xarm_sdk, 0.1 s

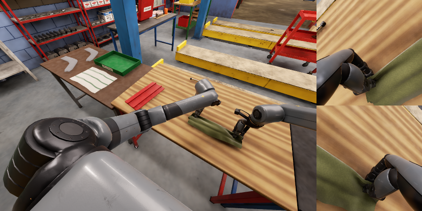R 592 -171 25, -43 4 -90, 90 -8 -43, 0, tips 17 35 123, 24 51 125, 6 49 126, -13 47 121. L 611 56 26, -43 3 -90, -90 8 44, 0, tips 17 -35 123, 24 -51 125, 6 -49 124, -14 -43 57. Base. Camera 117 40 621, 55 34 -76, 52 -85 0
right.set_servo_cartesian([592.0, -170.7, 25.4, -154.5, 0.0, 85.1])
right.set_gripper_position(0)
right.move_thumb(17.1, 35.4, 123.3)
right.move_index(23.8, 50.8, 124.8)
right.move_middle(5.6, 49.4, 125.6)
right.move_ring(-12.6, 47.4, 120.8)
left.set_servo_cartesian([611.4, 55.7, 25.7, 154.2, -0.2, -95.0])
left.set_gripper_position(0)
left.move_thumb(17.0, -34.9, 123.3)
left.move_index(23.8, -50.9, 125.1)
left.move_middle(5.6, -48.9, 124.2)
left.move_ring(-13.5, -42.5, 56.7)
base.move(0.0, 0.0, 0.0)

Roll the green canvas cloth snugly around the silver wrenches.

right.set_servo_cartesian([594.7, -171.3, 22.4, -153.1, -0.2, 85.1])
right.move_thumb(20.6, 65.9, 109.4)
right.move_index(21.8, 32.0, 115.7)
right.move_middle(5.6, 38.4, 119.5)
right.move_ring(-12.1, 47.5, 120.5)
left.set_servo_cartesian([614.9, 55.5, 24.6, 153.1, -0.4, -95.0])
left.move_thumb(21.0, -65.4, 109.3)
left.move_index(21.7, -31.2, 115.8)
left.move_middle(5.6, -35.5, 116.1)
left.move_ring(-13.3, -42.0, 56.6)
